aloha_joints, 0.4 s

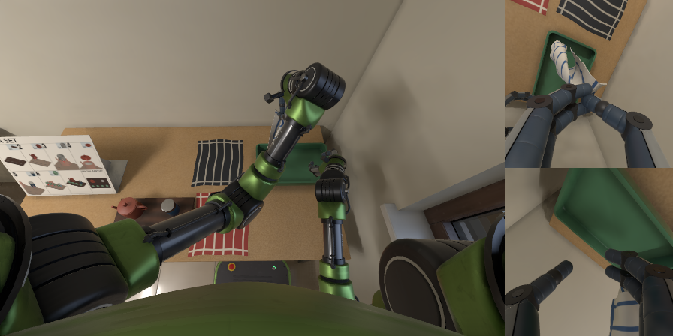R joints 1 -20 128 -35 -40 -117, 514 -259 978, 66 6 -75, -59 65 -47, 39, tips 0 -29 146, 12 28 147, -12 28 147. L joints -44 38 102 -50 -101 -145, 573 -87 1182, 27 10 -96, 90 32 29, 0, tips 0 0 140, 12 -5 145, -12 -1 143. Torso joints 667. Base. Camera 98 0 1655, 48 1 -88, 2 -100 0
[-0.766, 0.664, 1.784, -0.872, -1.755, -2.525, 0.00, 0.000, 0.000, 0.140, 0.012, -0.005, 0.145, -0.012, -0.001, 0.143, 0.015, -0.354, 2.235, -0.603, -0.698, -2.045, 0.31, 0.000, -0.029, 0.146, 0.012, 0.028, 0.147, -0.012, 0.028, 0.147, 0.667, 0.000, 0.000, 0.000]

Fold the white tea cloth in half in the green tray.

[-0.784, 0.731, 1.642, -0.980, -1.789, -2.397, 0.00, 0.000, -0.017, 0.129, 0.012, 0.014, 0.134, -0.012, 0.013, 0.135, -0.153, -0.441, 2.081, -1.317, -0.681, -1.103, 0.31, 0.000, -0.028, 0.146, 0.012, 0.028, 0.147, -0.012, 0.028, 0.147, 0.667, 0.000, 0.000, 0.000]
